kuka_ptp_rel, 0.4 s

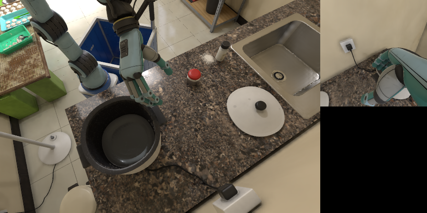R joints -75 -14 14 91 -37 52 108, 484 557 270, 1 64 -77, 100 -8 -5, 86, tips 18 5 149, 25 108 150, 5 109 149, -15 109 145, -33 112 128. Camera 713 623 649, -39 -13 -91, -26 96 -3

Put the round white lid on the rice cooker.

PTP_REL {A1 -5.63, A2 10.84, A3 -1.38, A4 -10.82, A5 -1.71, A6 4.75, A7 0.63}
GRIP(70.6)
SET_thumb({thumb_x -0.2, thumb_y 7.7, thumb_z -0.5})
SET_index({index_x 0.0, index_y -6.3, index_z 0.3})
SET_middle({middle_x 0.0, middle_y -3.9, middle_z 0.0})
SET_ring({ring_x 0.0, ring_y -3.4, ring_z 0.0})
SET_little({little_x -0.1, little_y -3.0, little_z 0.9})
